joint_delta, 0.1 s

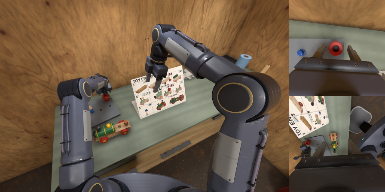R joints -32 40 -1 57 -7 93 92, 496 12 390, -8 15 -99, -87 -49 0, 72. L joints 6 59 -13 59 -30 34 39, 705 380 96, 40 25 -88, 53 -85 0, 72. Torso joints 596. Base. Camera 54 8 770, 69 6 -72, 9 -100 0

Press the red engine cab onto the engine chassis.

L501500501500500501500500 B500500500
